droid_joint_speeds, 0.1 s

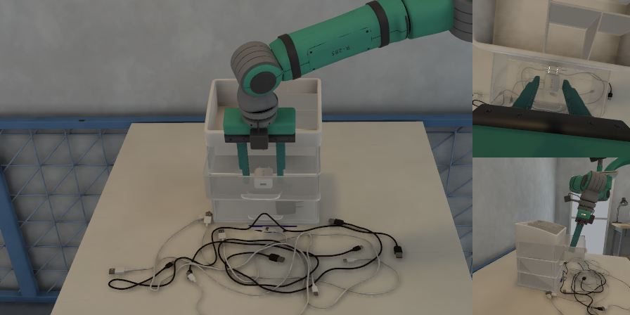R joints -56 94 -109 55 -89 82 111, 261 751 163, 24 0 -97, 0 -100 0, 56. Camera -797 679 905, 83 10 -55, 8 -100 -5

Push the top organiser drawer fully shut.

[0.02, 0.04, 0.01, 0.06, 0.02, 0.03, 0.03, 0.56]
